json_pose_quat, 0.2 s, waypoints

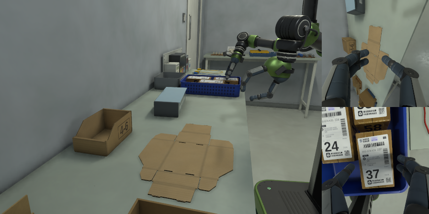R 420 -339 93, 34 -6 -94, -17 -99 0, 97, tips 0 -57 145, 12 57 147, -12 57 147. L 445 373 165, 70 -8 -71, -71 9 -70, 29, tips 0 23 145, 12 -23 147, -12 -23 146. Base. Camera 639 1218 374, 12 -94 -30, -99 -13 -1
{"right": {"position": [0.420, -0.339, 0.093], "rotation": [0.015, 0.982, -0.082, 0.172], "gripper": 0.097, "thumb": [0.000, -0.057, 0.145], "index": [0.012, 0.057, 0.147], "middle": [-0.012, 0.057, 0.147]}, "left": {"position": [0.445, 0.373, 0.165], "rotation": [0.252, -0.614, 0.692, -0.283], "gripper": 0.029, "thumb": [0.000, 0.023, 0.145], "index": [0.012, -0.023, 0.147], "middle": [-0.012, -0.023, 0.146]}, "base": [0.000, 0.000, 0.000]}

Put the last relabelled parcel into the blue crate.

{"right": {"position": [0.417, -0.339, 0.147], "rotation": [0.014, 0.982, -0.082, 0.171], "thumb": [0.000, -0.058, 0.145], "middle": [-0.012, 0.056, 0.147]}, "left": {"thumb": [0.000, 0.024, 0.145], "middle": [-0.012, -0.022, 0.146]}}
